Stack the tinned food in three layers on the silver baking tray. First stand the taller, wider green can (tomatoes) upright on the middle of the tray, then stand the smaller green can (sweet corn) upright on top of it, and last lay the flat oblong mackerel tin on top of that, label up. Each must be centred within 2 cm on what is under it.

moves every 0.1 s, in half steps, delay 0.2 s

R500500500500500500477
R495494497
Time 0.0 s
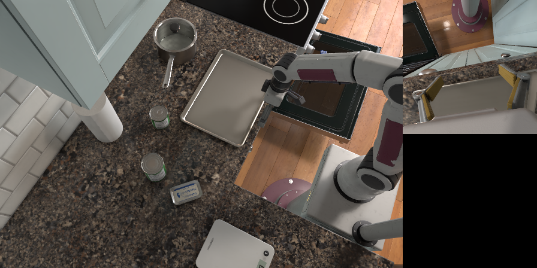C567 R568762387500600500455500410144

R486482494501498501500
R470468484500494503500
R453454472501492504500
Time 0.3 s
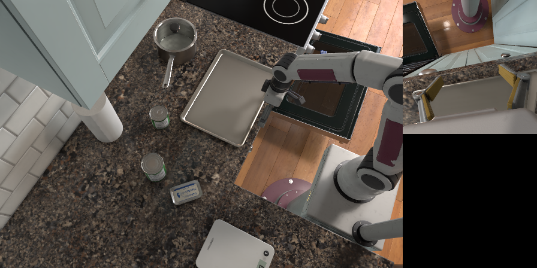C567 R568762387500600500455500410144

R435448457502490506500
R417444443505490509500
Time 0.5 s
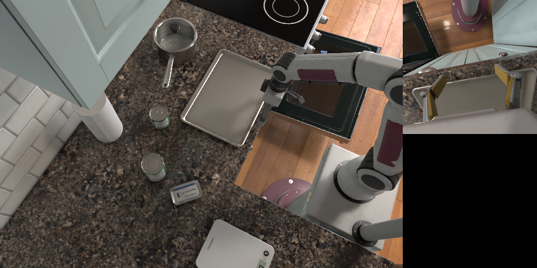C567 R565759386499600500457500410121

R405450435505490512500
R401458430505490514500
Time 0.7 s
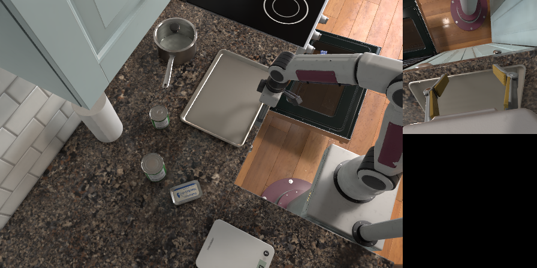C567 R560754383498600501459500409121

R401466430503492516500
R401468430505494517500
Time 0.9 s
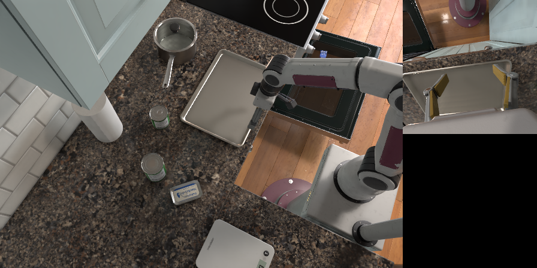C567 R552750377495600503462501408121

R398472433505496517500
R395474436504498520500
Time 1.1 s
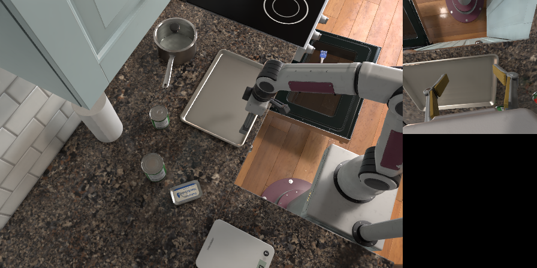C567 R543746371490599505464501407121

R390478437504498520500
R391476434504498520500
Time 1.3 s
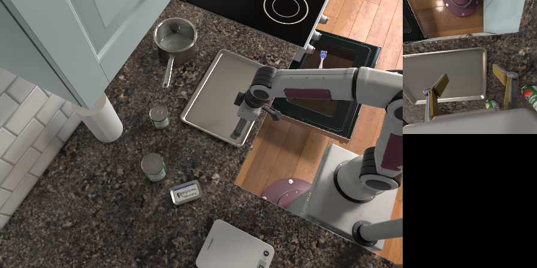C567 R534744365485599506466501406121

R388476431504498520500
R391476426504498520500
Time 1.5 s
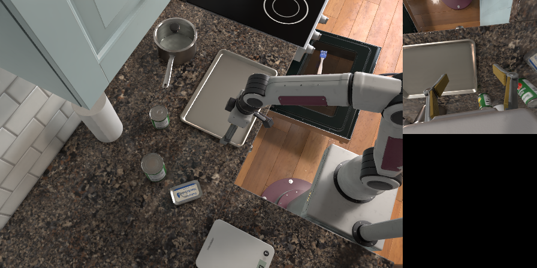C567 R527742361481598507466501406121

R392478427507494520500
R395476427506492519500
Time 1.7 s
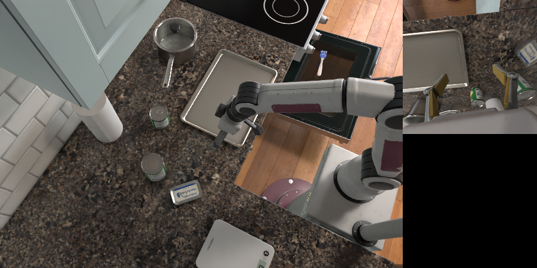C567 R517740355476597509466500406121

R398474430506490519500
R398472430503488519500
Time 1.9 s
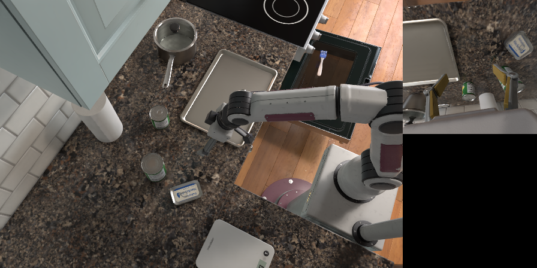C567 R505737347469594511467500405121

R399476429503486519500
R398482425503486516500
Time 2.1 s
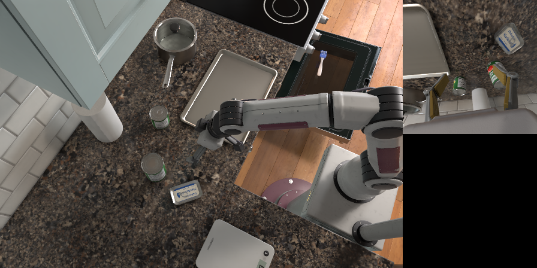C567 R496735341464592512470501405121

R401492428503486513500
R404500438501488510500
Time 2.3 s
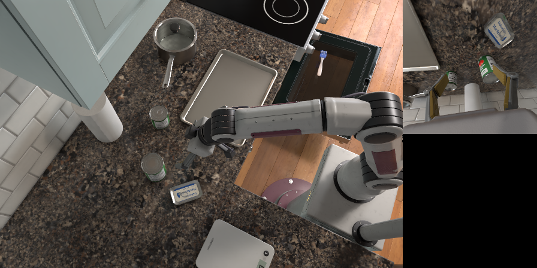C567 R487733334459590511474500403121

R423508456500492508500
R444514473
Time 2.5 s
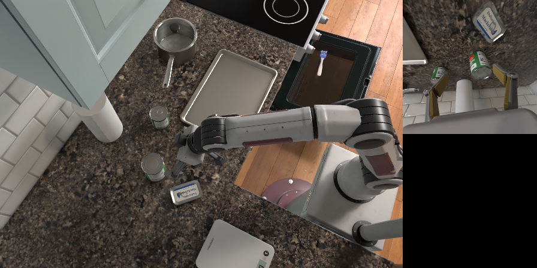C567 R478732328455589511478501402121

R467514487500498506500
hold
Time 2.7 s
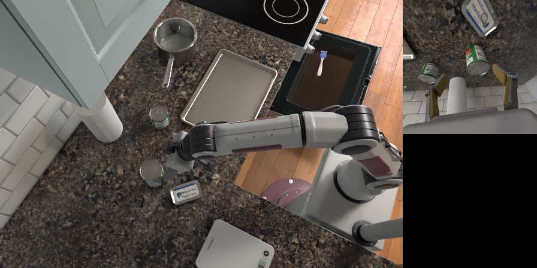C567 R472732324453588510480501402121

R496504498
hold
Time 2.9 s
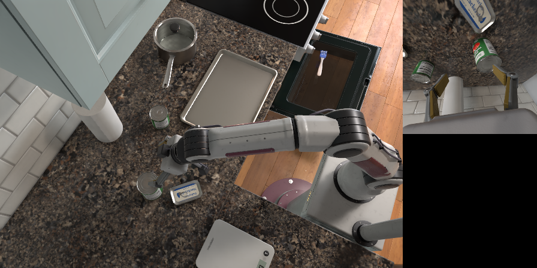C567 R467733322452587509481500402121

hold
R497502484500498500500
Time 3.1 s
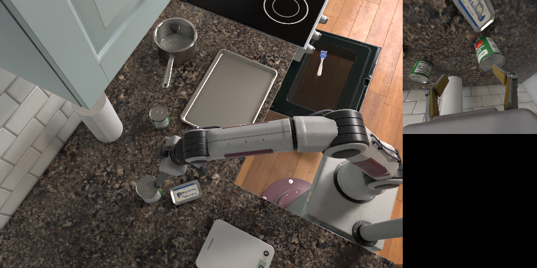C567 R466734321451587509482500402121

R491506463500496500500
R481522437500490500500
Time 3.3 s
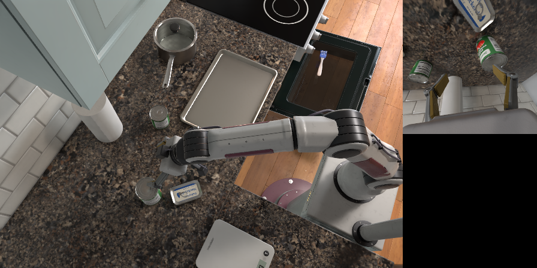C567 R466734321451587509482500402121

R473542425500486500500
R464568441500488500500
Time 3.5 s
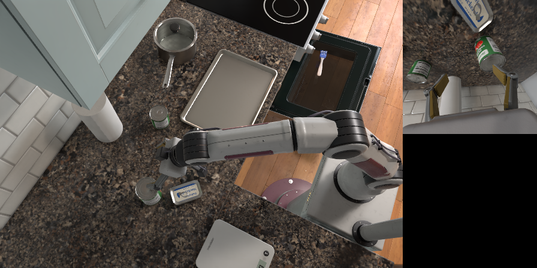C567 R465734319451587508483500402121

R462580467
R468572491
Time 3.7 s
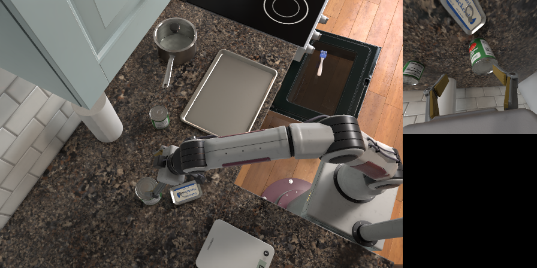C567 R463737313450587507486500401121

R476550497
R486524499
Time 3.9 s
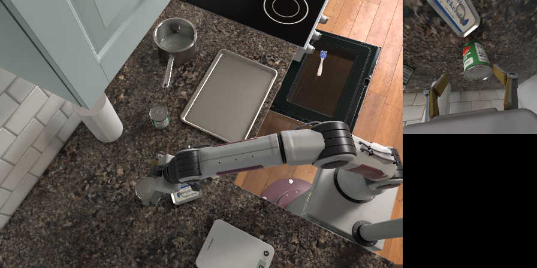C567 R460744309451587506489500401121

hold
hold
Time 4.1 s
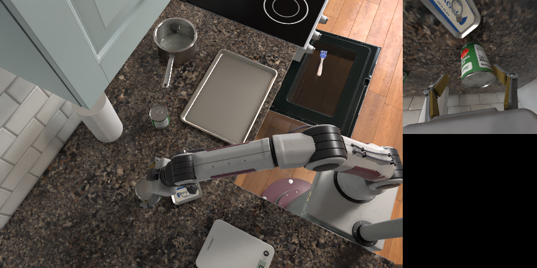C567 R457749308451587505489500401121

R500500500500500500460
R500500500500500500460
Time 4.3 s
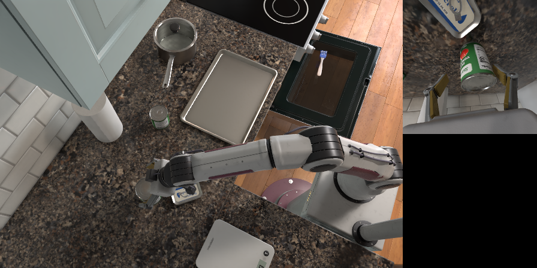C567 R456751308450587505489500401121

R500500500500500500460
hold
R500500500500500500460
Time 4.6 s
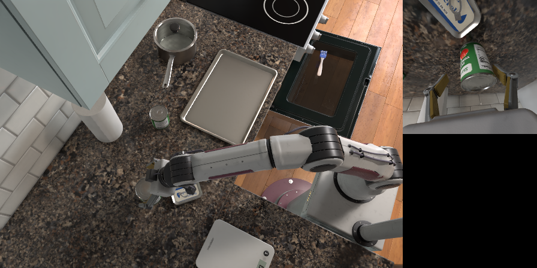C567 R456751308450587505489500401121

R500502503500500500467
hold
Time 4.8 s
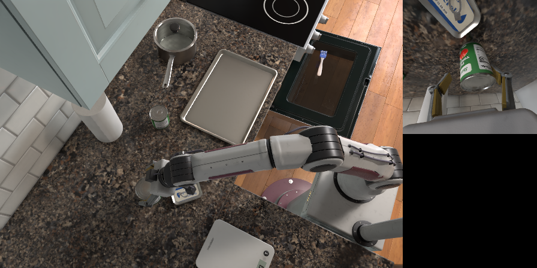C567 R456751308450587505489500401106

hold
R501498501
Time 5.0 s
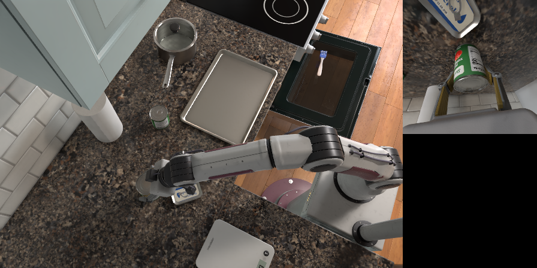C567 R456750308450587505489500401073

R501488501
R504472502
R508448509
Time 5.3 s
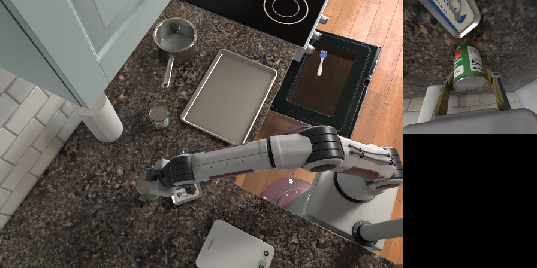C567 R456750308450587505489500401073

R517434519500502500500
R521440530
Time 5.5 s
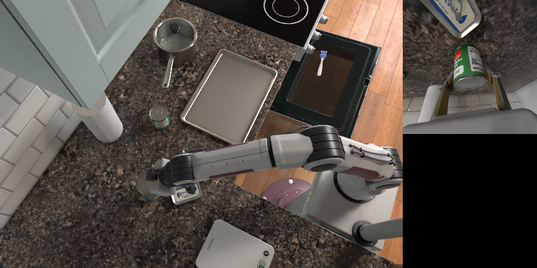C567 R457749309450587505489500401073

R524456530500504500500
R516478524
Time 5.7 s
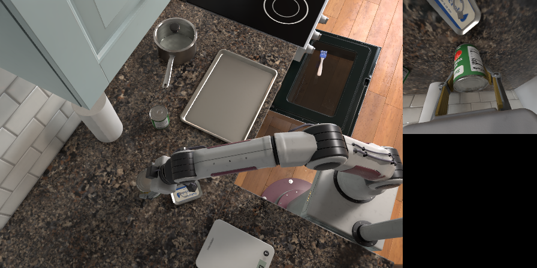C567 R457745309450587505489500401073

hold
R503496503
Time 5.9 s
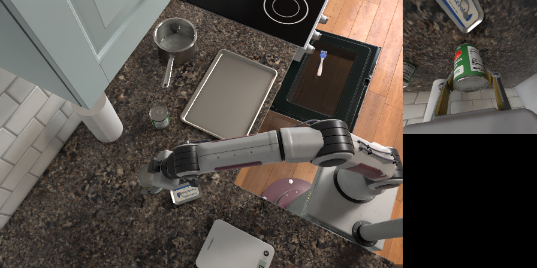C567 R459740312450587506488500401073

hold
hold
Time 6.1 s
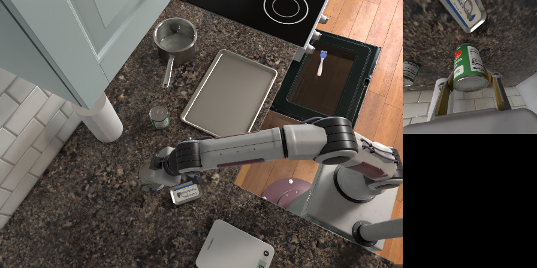C567 R461739314450587506487500401073

hold
R506492510
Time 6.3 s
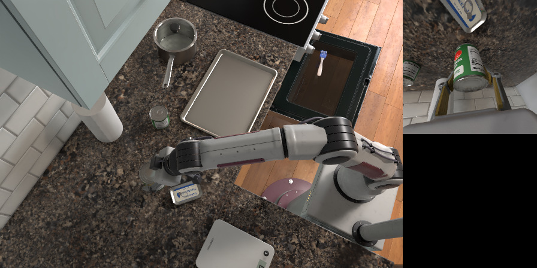C567 R461739314450587506487500401073

R517488525500502500500
R534482547500506500500
R549480567500508500500
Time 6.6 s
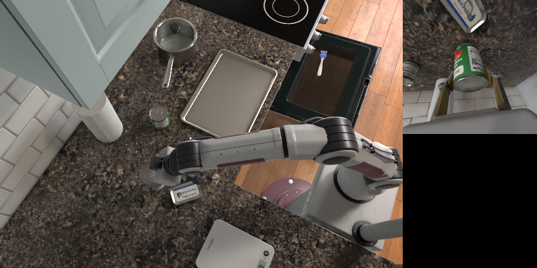C567 R461738314450587506487500401073

R561478587500510500500
R568482600501512499500
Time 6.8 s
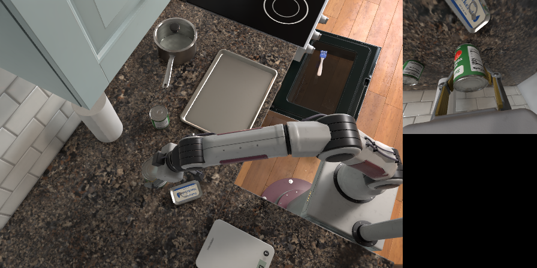C567 R464737318450587507486500401073

R573488606500514497500
R575496605500514497500
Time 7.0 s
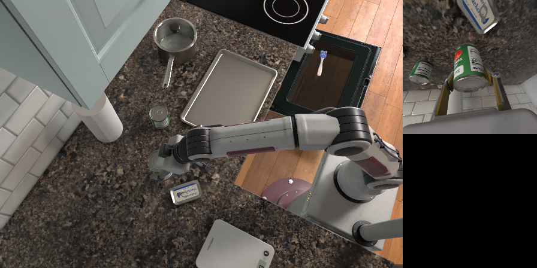C567 R469736325450586508483500401073

R579502604500514500500
R580504602501514499500
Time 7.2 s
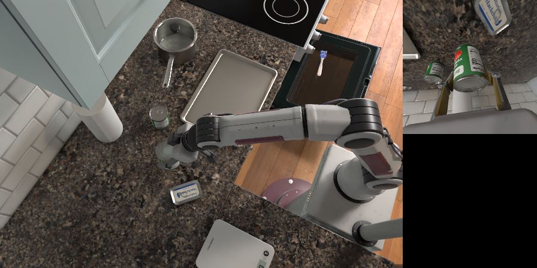C567 R475734334451586510479500402073

R582506604501514499500
R580506602500516497500
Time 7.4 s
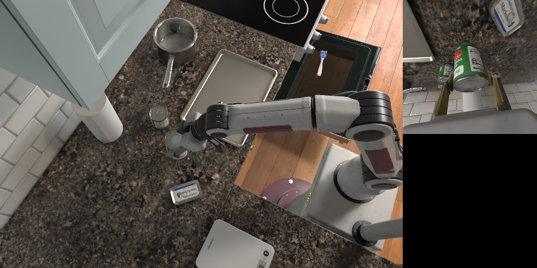C567 R480734341451587512476500403073

R579508601500516500500
R579510598500516500500
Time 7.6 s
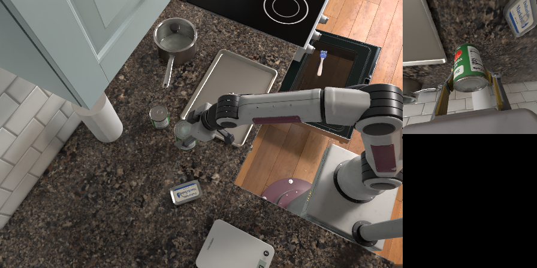C567 R487735350452586514472500404073

R579510598501516499500
R579510601500518497500
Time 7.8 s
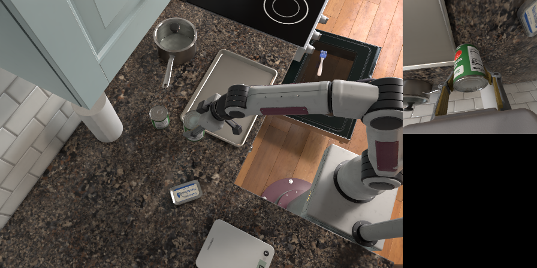C567 R496736361453586516467500406073

R577508605500520497500
R574510608501520499500
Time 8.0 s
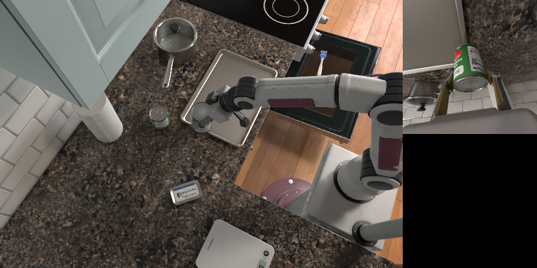C567 R501737368453586518463499407073

R577512608501520499500
R579518607500520500500
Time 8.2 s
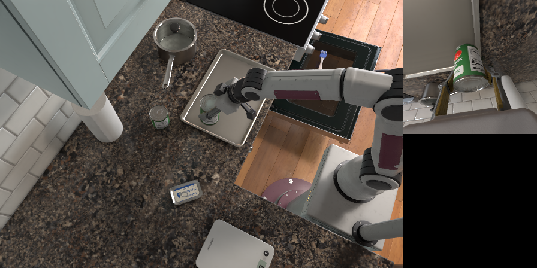C567 R510738379455587521457500410073

R575524602500520500500
R564530590501518499500
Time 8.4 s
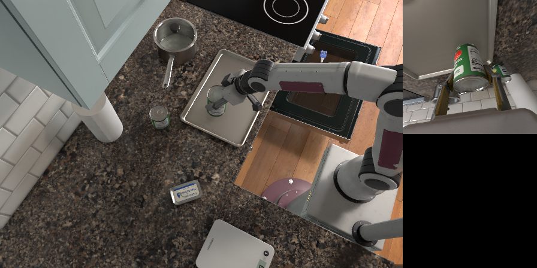C567 R517740389456587524452500412073

R546536564501514499500
R528538534
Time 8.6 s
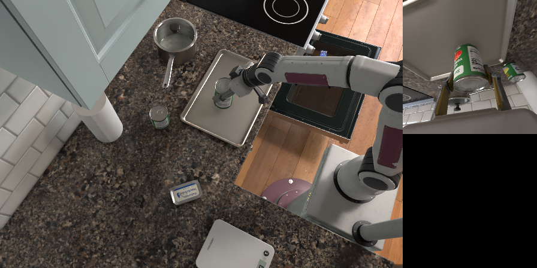C567 R522741396457587526448499415073

R513534512
R504524502
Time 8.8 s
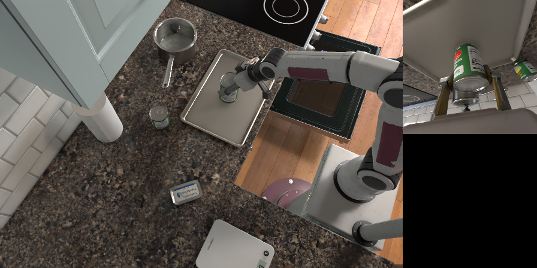C567 R528745405459587528443500418073

R501512499
hold
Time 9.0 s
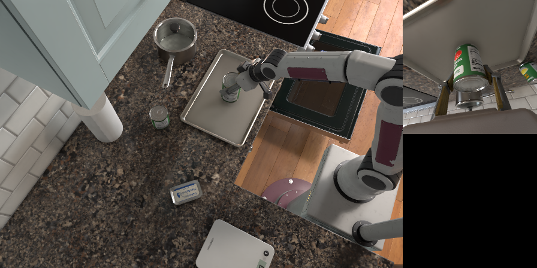C567 R530748407459587529442500419073

R500504497
hold
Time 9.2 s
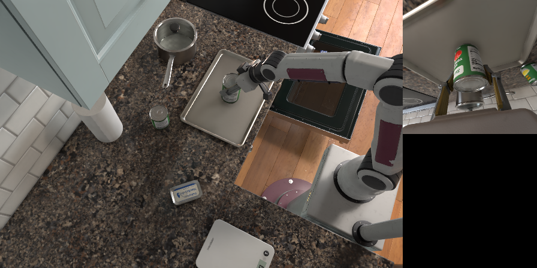C567 R530749407459586529442500419073

hold
R500498500
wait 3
R500500500500500500540
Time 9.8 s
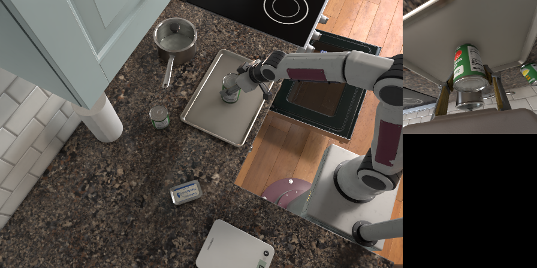C567 R530749407459587529442500419073

R500500500500500500540
R500500500500500500540
R500500500500500500540
R500500500500500500540
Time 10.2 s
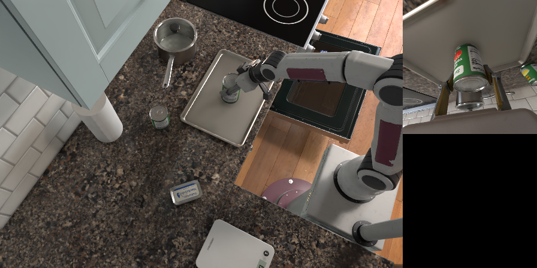C567 R530749407459587529442500419073

R500500500500500500532
hold
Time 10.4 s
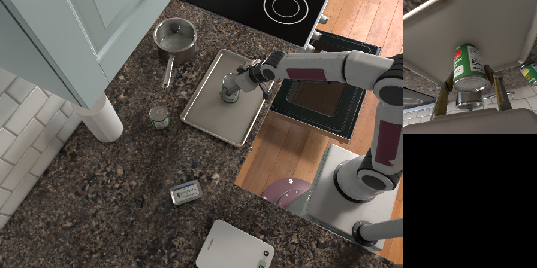C567 R530749407459587529442500419089

hold
R501498499
